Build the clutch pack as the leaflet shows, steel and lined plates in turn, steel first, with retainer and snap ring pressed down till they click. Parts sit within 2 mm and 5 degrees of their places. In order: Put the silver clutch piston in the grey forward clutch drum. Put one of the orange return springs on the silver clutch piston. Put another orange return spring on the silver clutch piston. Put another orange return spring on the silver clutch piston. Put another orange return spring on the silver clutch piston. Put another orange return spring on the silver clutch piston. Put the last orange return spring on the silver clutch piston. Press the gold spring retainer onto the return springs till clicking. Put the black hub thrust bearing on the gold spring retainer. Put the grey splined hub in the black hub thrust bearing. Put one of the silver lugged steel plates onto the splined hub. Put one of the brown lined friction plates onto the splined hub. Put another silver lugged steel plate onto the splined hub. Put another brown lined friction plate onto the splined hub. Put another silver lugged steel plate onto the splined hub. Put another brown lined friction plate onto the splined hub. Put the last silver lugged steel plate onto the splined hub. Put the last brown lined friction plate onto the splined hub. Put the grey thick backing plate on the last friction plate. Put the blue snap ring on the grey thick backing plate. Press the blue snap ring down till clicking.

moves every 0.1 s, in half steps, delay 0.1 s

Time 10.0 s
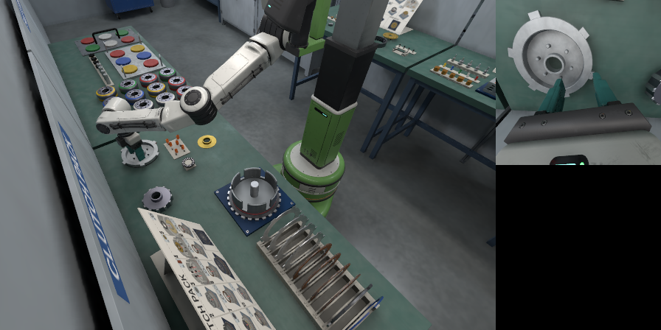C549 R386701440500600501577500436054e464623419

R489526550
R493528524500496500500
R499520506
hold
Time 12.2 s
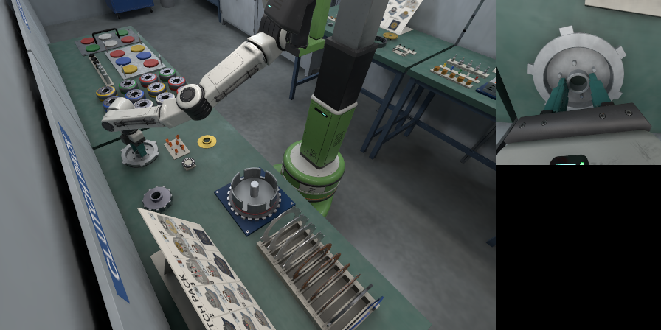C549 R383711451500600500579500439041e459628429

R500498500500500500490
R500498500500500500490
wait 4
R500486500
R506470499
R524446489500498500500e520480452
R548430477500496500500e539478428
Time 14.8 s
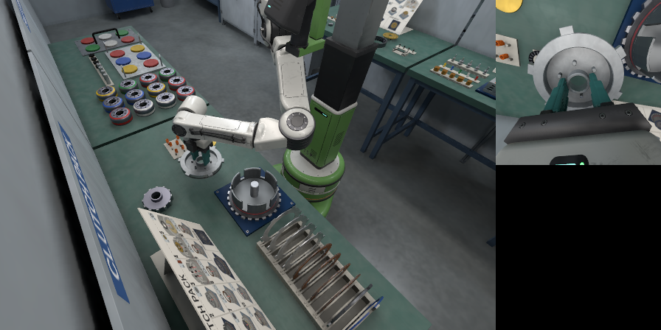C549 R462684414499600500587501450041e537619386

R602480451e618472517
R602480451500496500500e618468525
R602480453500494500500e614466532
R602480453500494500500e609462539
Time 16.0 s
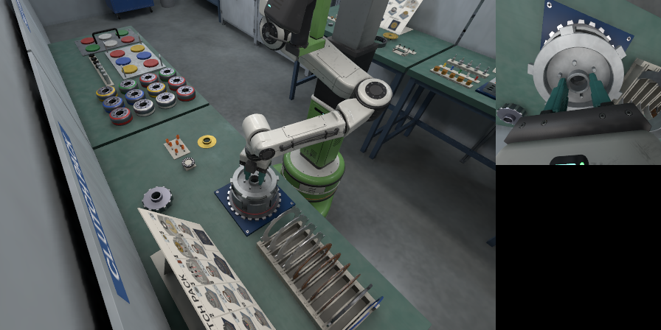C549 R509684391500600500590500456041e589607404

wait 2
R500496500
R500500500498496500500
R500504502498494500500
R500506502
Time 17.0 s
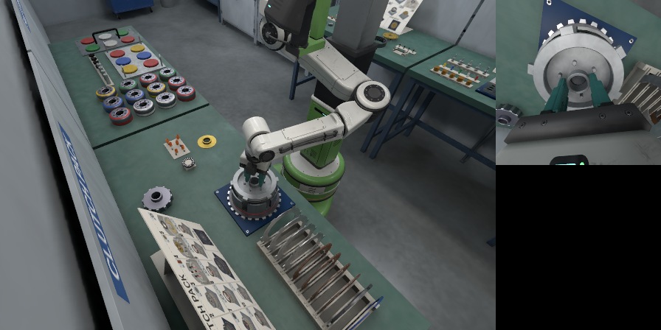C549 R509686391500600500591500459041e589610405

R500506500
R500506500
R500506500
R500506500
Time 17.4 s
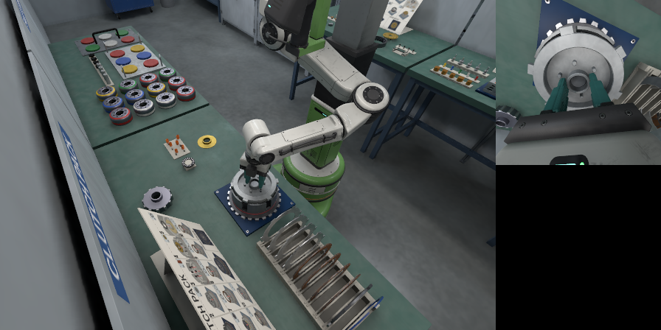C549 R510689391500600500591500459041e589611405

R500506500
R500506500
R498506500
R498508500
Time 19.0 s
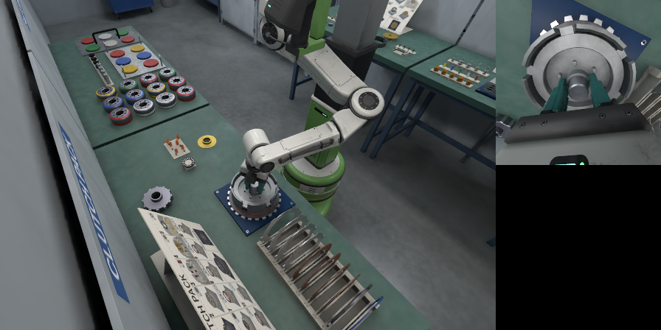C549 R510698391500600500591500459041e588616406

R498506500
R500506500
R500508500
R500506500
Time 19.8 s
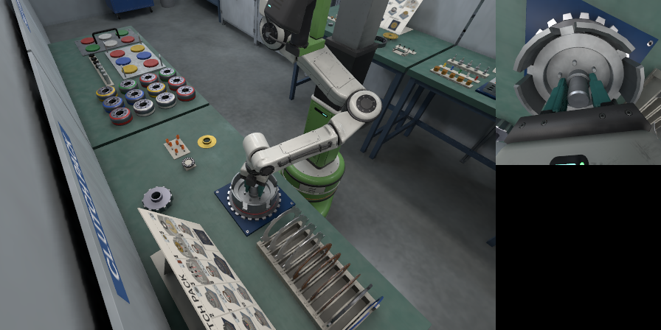C549 R510702391500600499591500459041e587618407

hold
R500496500500500500500
hold
hold
hold
R500500500500500500513
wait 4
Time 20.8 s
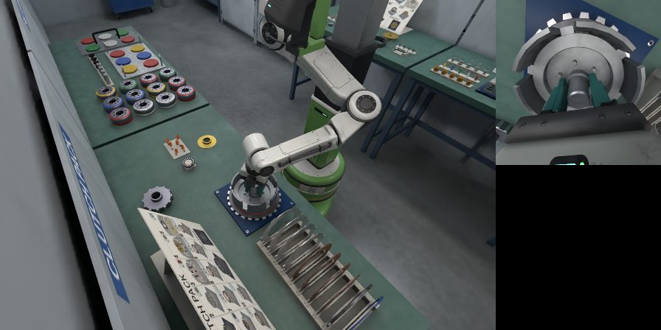C549 R510702391500600499591500459041e587618407

hold
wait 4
R500500502500498500500
hold
hold
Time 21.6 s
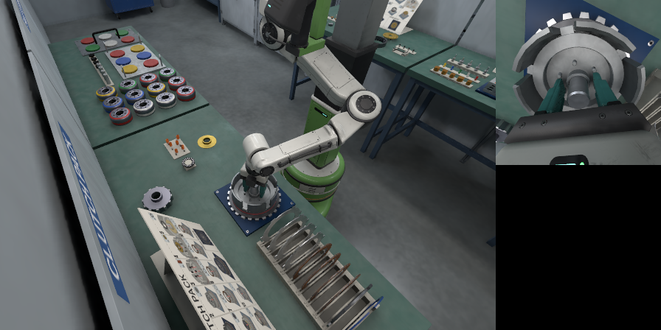C549 R510702391500600499591500459054e587618407

R500488502
R500474500
R500454500
R500442500
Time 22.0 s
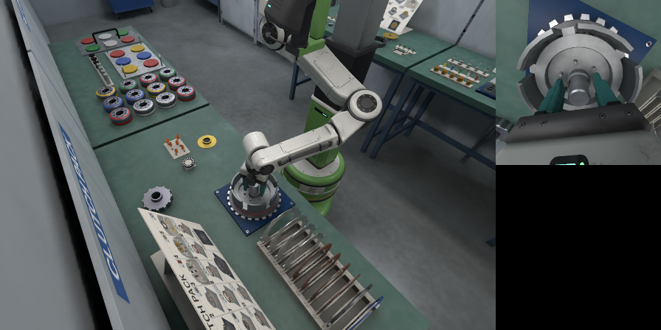C549 R510700391500600499591500459054e587617407

R497438503500502500500
R490444508502506500465
R466456524502512500500
R442470542500518500500e454492461
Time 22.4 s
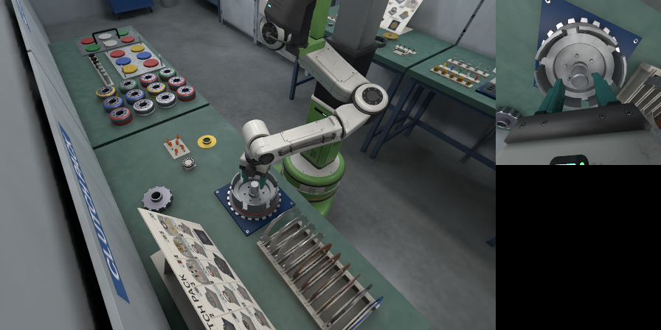C549 R509688392500600499591500458054e589611405

R424484554500524500500e432504452
R415496562500526500500e415514449
R410504567500526500500
R408506566500528500500
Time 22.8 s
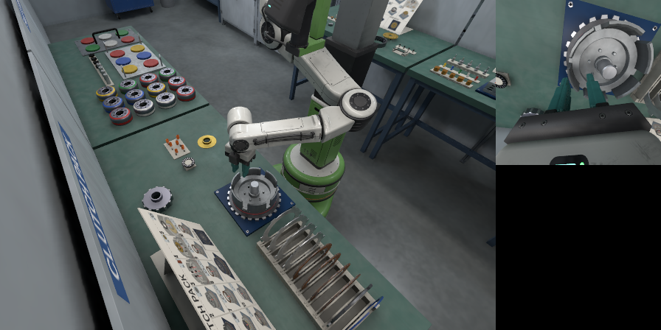C549 R494684402500600500583500444028e576612396

R410506565500528500500
R410508565500528500500
R410508565500526500500
R410508565500526502500e380518486
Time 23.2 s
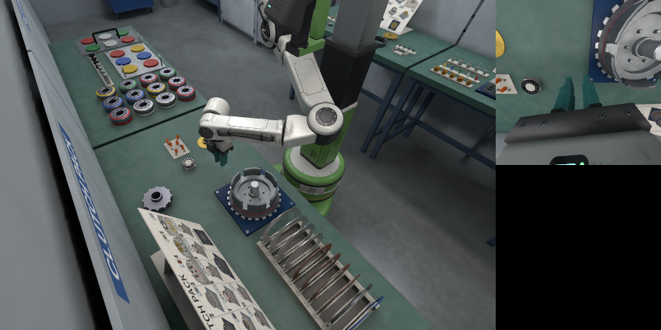C549 R476686416500600500570500429019e553618388

R410508565500528502500
R410508565500528500500
R410510565500528500500
R412512565500526502500
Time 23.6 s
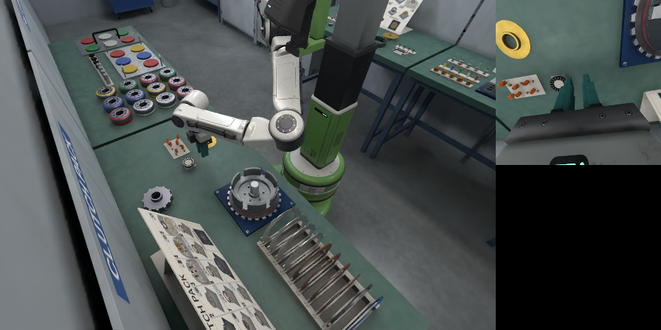C549 R457688429500600500555500417019e527622387

R412518565500526502500e387510527
R412522565500526500500e388506533
R413528562500528500500e395508542
R419534559500526502500e408514547
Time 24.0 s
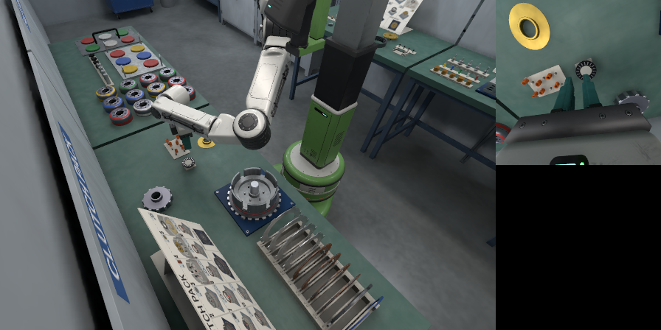C549 R438691442500600500538500408019e503624392

R431544548498522502500
R451552536498518502500
R474548520500510502500
R489536507
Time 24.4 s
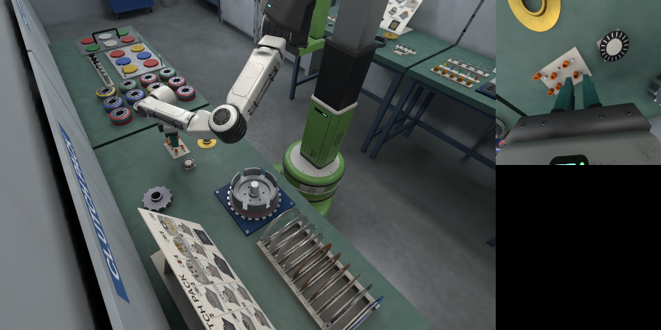C549 R424700453500600499523499403019e487628402

R498518500
hold
hold
hold
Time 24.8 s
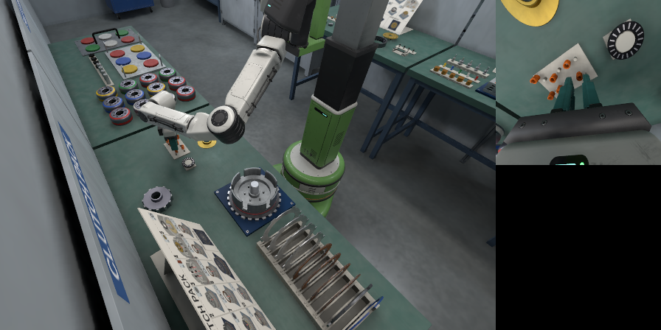C549 R422705454500600500521500402019e486630403

R500500500
R502502500
R504506499
R504508499
R504508499
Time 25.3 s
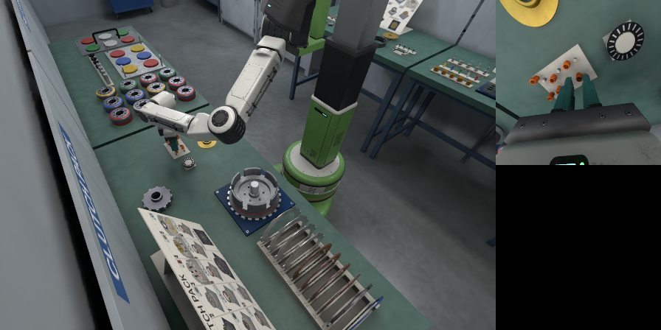C549 R423706454499600500521500402019e487631403

R504508499502502498500
R504510501
R502512502500500500500
R500512500500500500481
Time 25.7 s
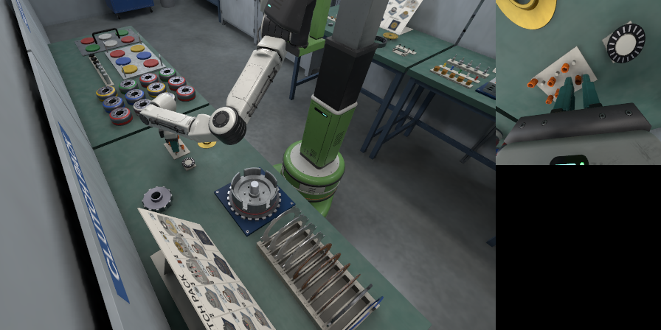C549 R424708453500600500521500402019e487632404

R500508500500500500500
R500506500
hold
hold
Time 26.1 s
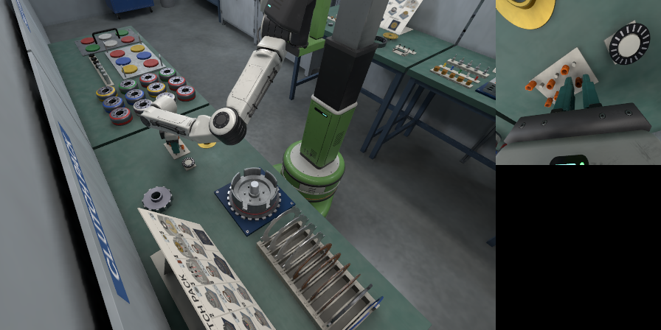C549 R424710453500600500521500402015e488633404

hold
R500488500
R502474500e496484491
R505456497500496500500e500476484
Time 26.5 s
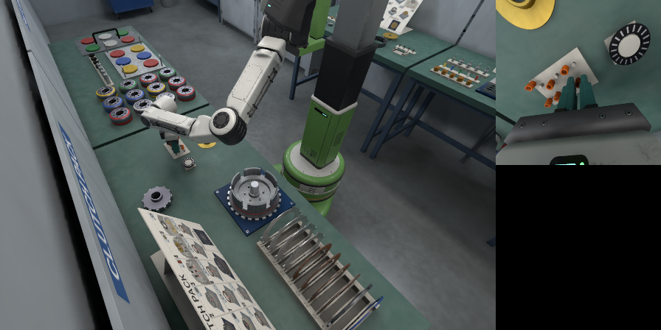C549 R424709453500600500521500402012e488632404

R515446493500492500500e510476479
R538448477500486500500e538480467
R565456461500478500500e567486459
R583466449500474500500e589490456
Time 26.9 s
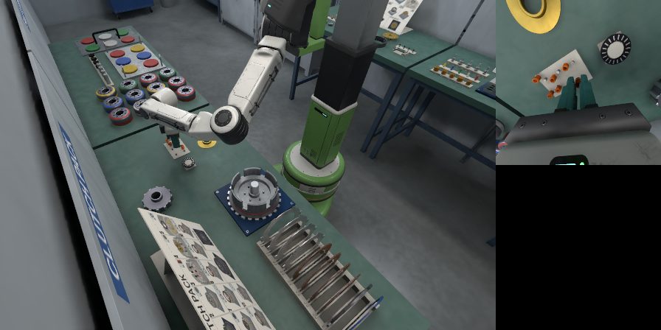C549 R427699451500600500526500403012e491628399

R589472447500474498500e600492459
R593480447500474498500e605492464
R594482444500472498500e612488469
R596484444500472498500e618488476
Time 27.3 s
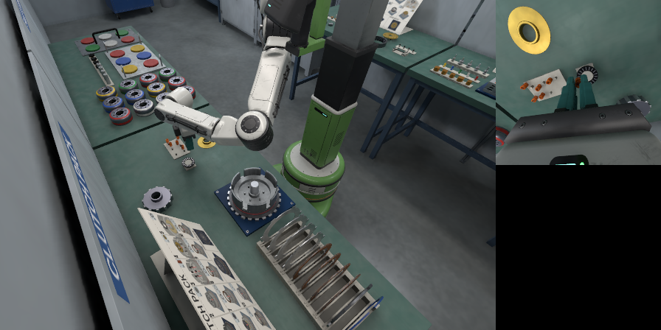C549 R445693441500600500543500410012e511626391

R594482442502472498500e619482484
R594484444502472500500e621478492
R594484444500472500500
R594484444500474500500
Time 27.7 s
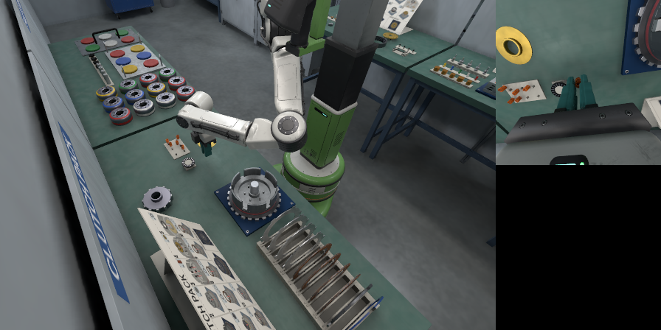C549 R465690429500600500561500421012e536622387

R592482443500474498500
R592484445500472498500
R594484444500472498500
R594484444500474500500e614460542
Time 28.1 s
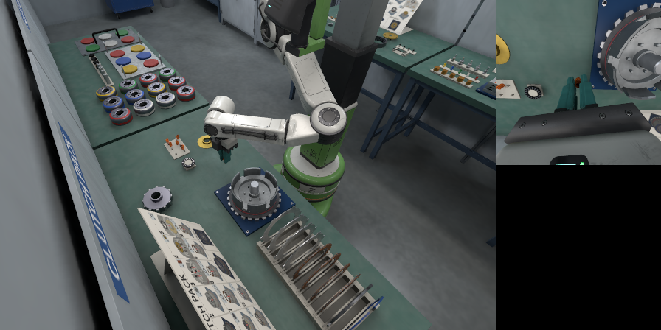C549 R484686417500600500575500434012e562617391

R594486444500474500500e607458548
R590492445500474500500
R583500449500476498500
R565514461500482498500
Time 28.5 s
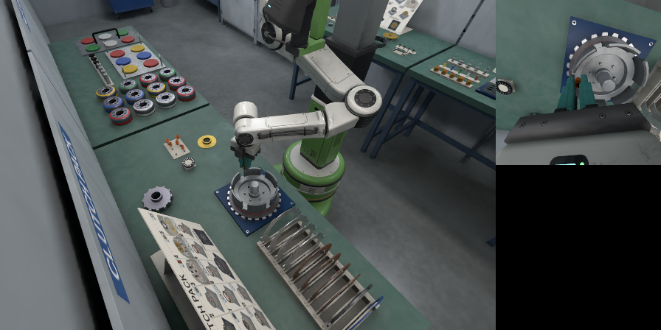C549 R503684406500600500586500449012e584609401

R543528474500490500500
R522544487
R507556496500498500500
R502552500
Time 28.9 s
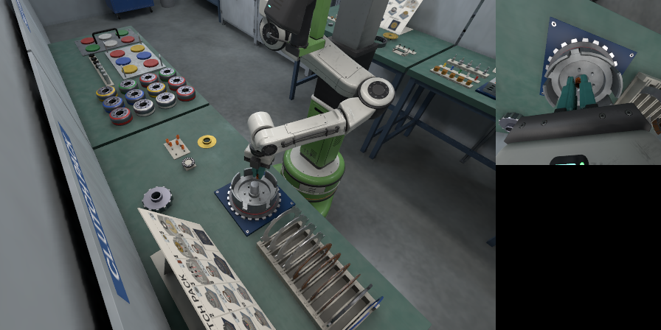C549 R513689400500600500590500457012e593609408

R500536500
R500518500
hold
R500500500
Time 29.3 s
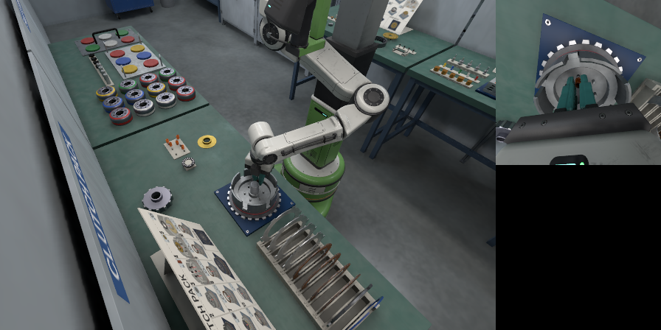C549 R514697400500600500591500458012e592614409

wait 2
R500500500
R498504502
R498508502
R500510502
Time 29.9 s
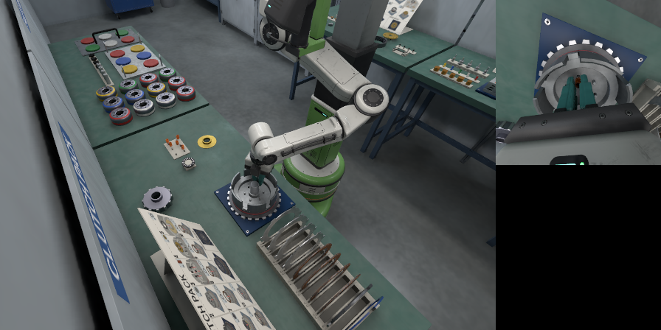C549 R513698400500600500591500458012e592615409

R500510500
R500510500
R500510500
R500508500
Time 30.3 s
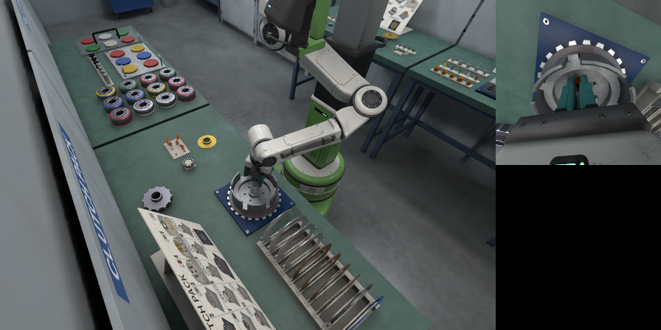C549 R513700400500600500591500458012e591616410

R500506500
hold
hold
R500500500500500500510
R500500500500500500507
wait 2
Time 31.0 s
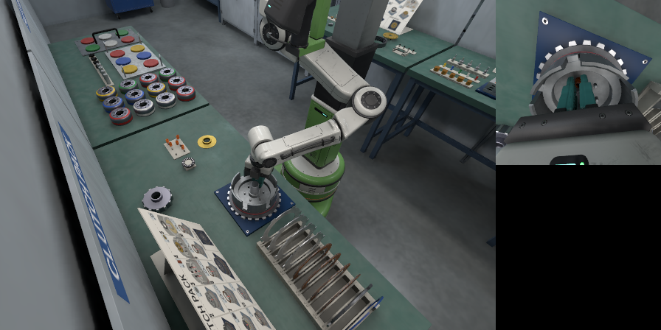C549 R513701400500600500591500458012e591617410

hold
hold
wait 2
R500486502e501486496
R500470502
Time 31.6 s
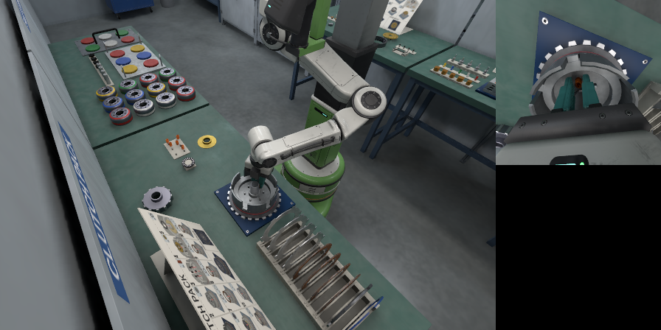C549 R513702400500600500591500458019e591617410

R500450500
R498438500
R493436506500504500500
R483446514500508500500
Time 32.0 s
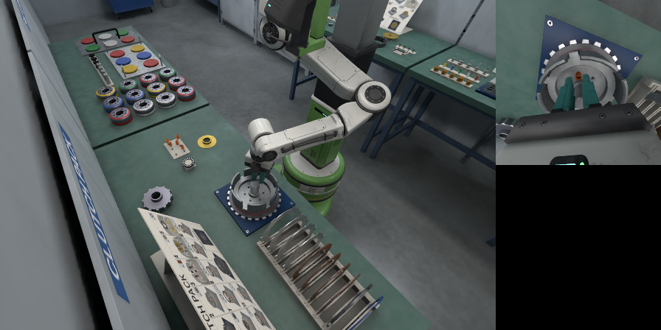C549 R513692400500600500591500458019e592611409

R456462532500514500500
R431476550500520500500
R414490564500524500500e411522440
R408500567500526500500e394530439
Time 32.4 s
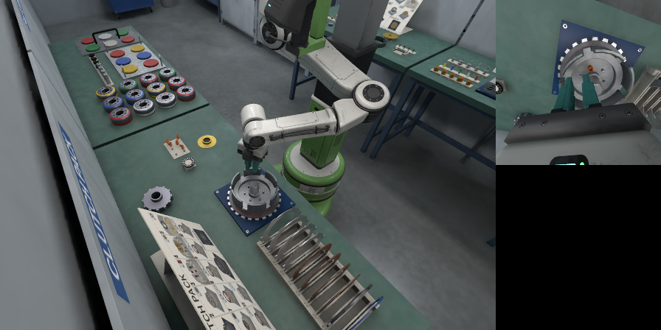C549 R505684406500600500586500449019e586609402

R407506568500526500500e384536446
R407508568500526500500e377538456
R408508567500526500500e371536465
R409508569500526500500e367534474
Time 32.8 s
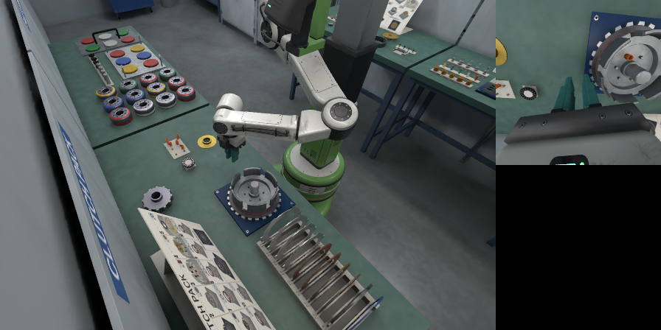C549 R486684420500600500575500434019e563616391

R407508570500526502500
R407508568500526502500
R408508567500526500500
R408508567500526500500
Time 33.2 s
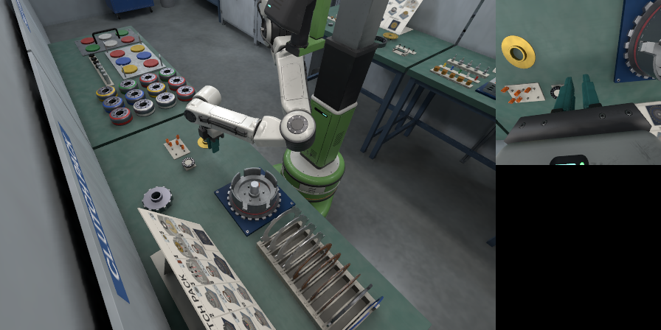C549 R467686434500600500562500421019e535623387

R407510568500526500500e371512520
R408512567500526502500e375508530
R408516567500526502500e384508538
R410520567500526502500e392510547
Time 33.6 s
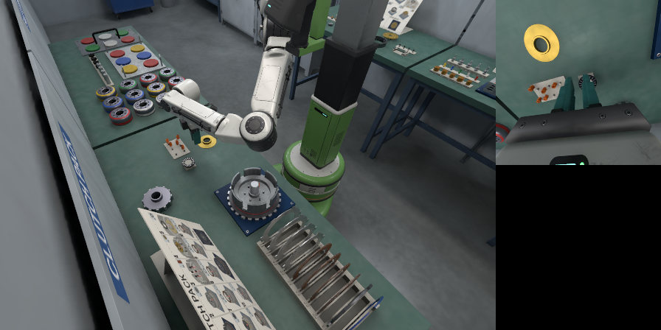C549 R447689448501600500546500411019e508626392

R410528567500526502500e399510553
R413536562500526502500e408510557
R429546551500522500500
R447552538500518502500
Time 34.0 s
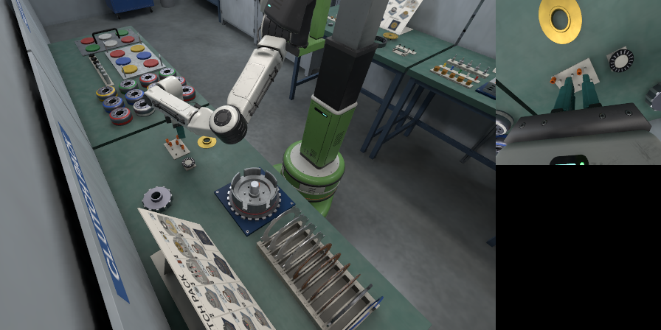C549 R429694462501600500528500404019e486628403

R470548521
R487538507
R498520498
hold
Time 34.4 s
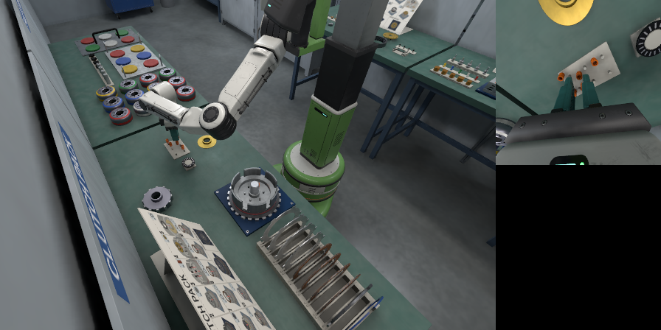C549 R421704467500600500521500402019e480632410

R500500498
hold
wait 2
R500504498
R500508498
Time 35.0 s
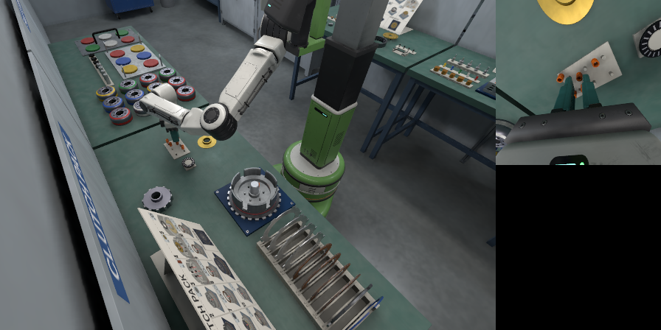C549 R421705467500600500521500402019e480633410

R502510498
R502510498
R500510500
R500510500
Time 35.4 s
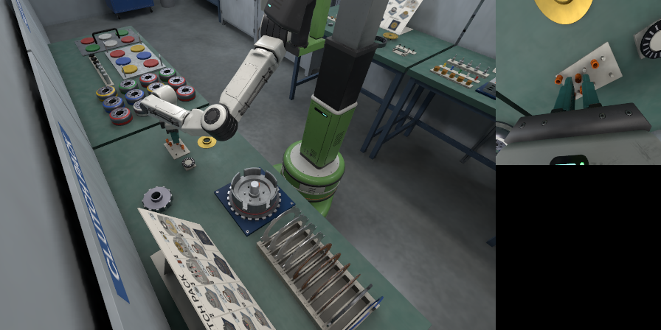C549 R421707466500600500521500402019e480634410

R500510502
R500510500500500498481
R500508500
R500506500
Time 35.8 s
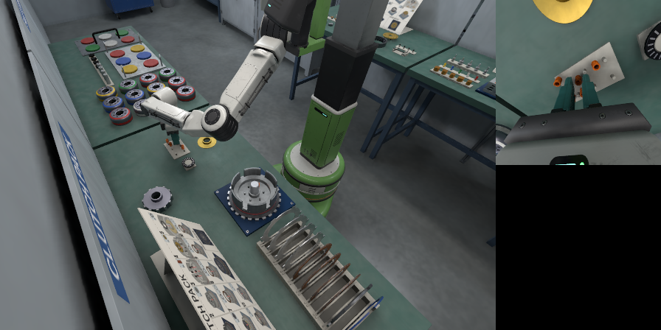C549 R421709466500600500521500402019e480635411

hold
hold
hold
hold
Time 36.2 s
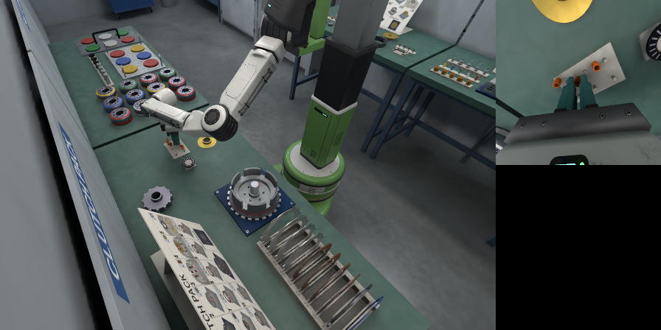C549 R421710466501600500521500402012e480635411

hold
R500486500
R502470500e495482489
R505454495500496500500
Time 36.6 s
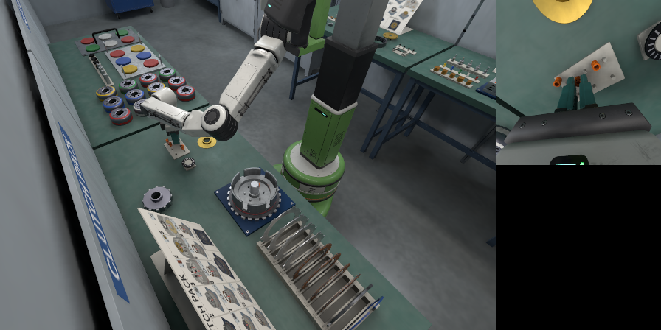C549 R421708466501600500521500402011e480635411

R513446487500492500500
R533446466500486500500
R555452445500480500500e562482447
R570464429500478500500e581482441
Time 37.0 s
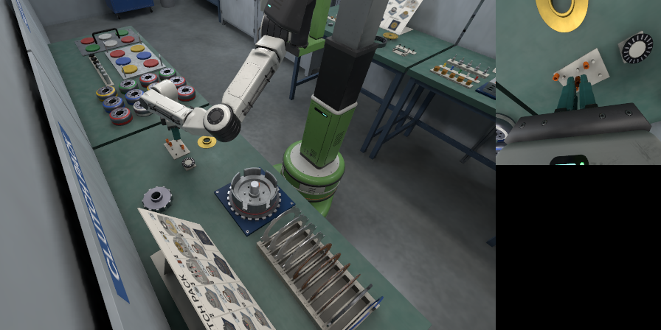C549 R426698462500600500528500404011e483630406

R576470426500476500500
R577476423500476498500
R577478421500476498500
R579480421500476498500e609484464
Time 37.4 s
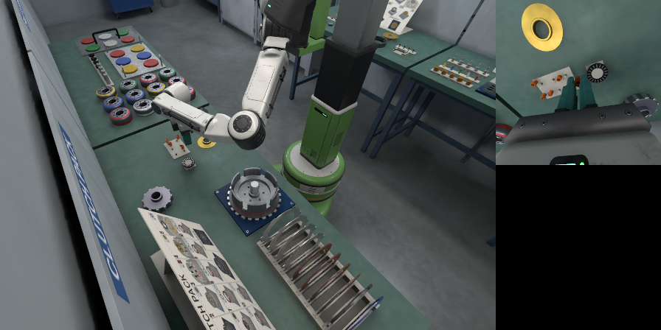C549 R442692446500600500544500410011e502628394

R579480423500476498500e610480469
R579480423500476500500e611472475
R579480421500476500500
R579478421500474500500
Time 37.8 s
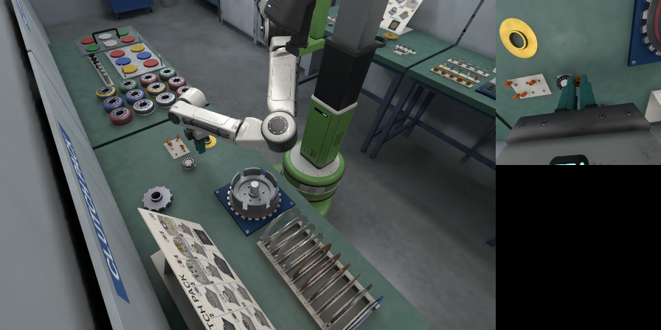C549 R458688430500600500559500419011e526624388

R577478423500474498500
R577480423500476498500
R577482421500476498500e605470513
R579484421500476500500e603466520
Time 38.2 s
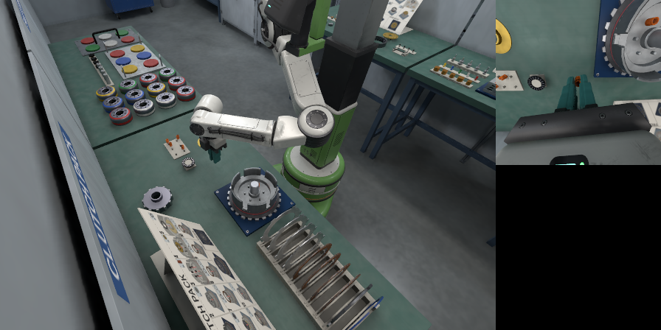C549 R474683414500600500572500431011e550618388

R579486421500476500500
R579488421500476500500
R579494421500476500500
R577502421500476498500
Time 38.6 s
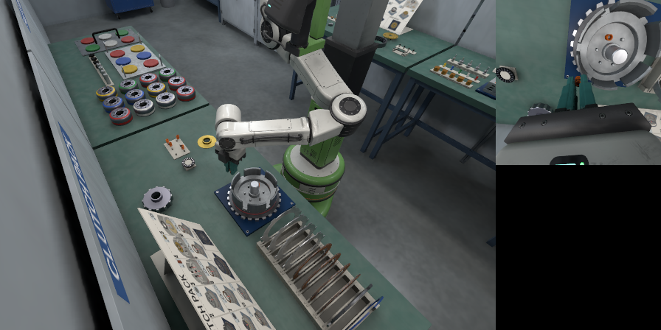C549 R491681397500600500583500444011e570612393

R572512427500478498500e558488532
R555528445498484500500e539498526
R539544463498490500500
R518556482500494500500
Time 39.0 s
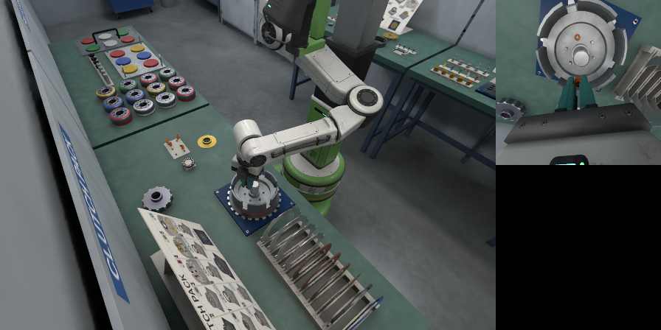C549 R504685384500600500590500456011e583610400

R507560492
R500552500
R500538500
R500520502
